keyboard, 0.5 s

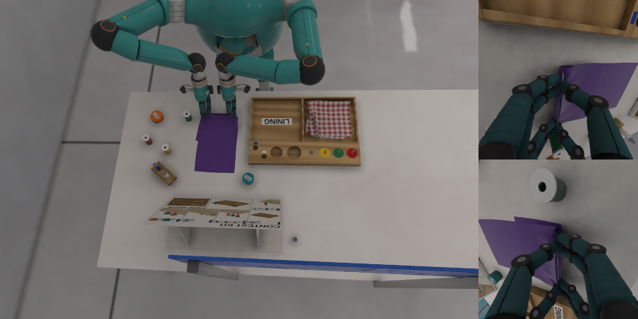R -247 1182 661, -1 94 -34, 5 34 94, 0, tips 0 -6 146, 12 7 147, -12 7 147. L -143 1181 656, -2 94 -33, -4 -34 -94, 0, tips 0 9 146, 12 -5 147, -12 -5 147. Base. Camera 1216, -9 93 36, 100 9 0

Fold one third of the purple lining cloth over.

R> f2 w4 L> f2 w4
